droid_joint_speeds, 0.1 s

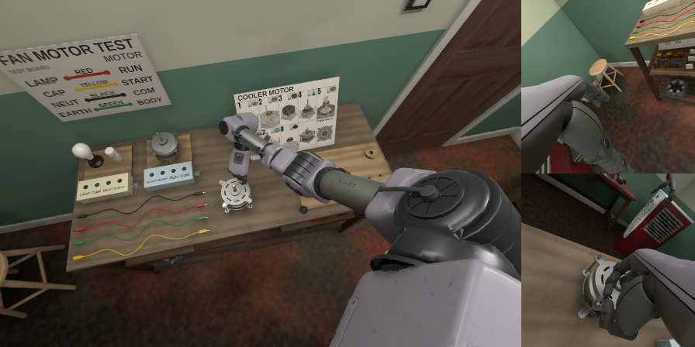R joints 31 16 46 46 -98 -123, 457 -343 96, 0 0 -100, -34 94 0, 0, tips 15 35 108, 21 54 111, 5 44 65, -12 42 58, -28 39 53. L joints -52 49 123 -4 -37 59, 265 414 197, 0 0 -100, -99 -14 0, 96, tips 15 12 123, 26 -105 124, 5 -106 125, -16 -106 122, -40 -102 103. Torso joints 662. Base. Head -57 65. Camera 193 -51 953, 23 -35 -91, -84 -54 0

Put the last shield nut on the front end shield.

[0.07, -0.02, -0.16, -0.04, 0.07, -0.07, 1.00, 0.000, 0.000, 0.000, 0.000, 0.000, 0.000, 0.000, 0.000, 0.000, 0.000, 0.000, 0.000, 0.000, 0.000, 0.000, 0.00, 0.01, 0.00, 0.00, 0.00, 0.01, 0.00, 0.000, 0.000, 0.000, 0.000, 0.000, 0.000, 0.000, 0.000, 0.000, 0.000, 0.000, 0.000, 0.000, 0.000, 0.000, 0.000, 0.000, 0.000, 0.00, 0.00, 0.00]
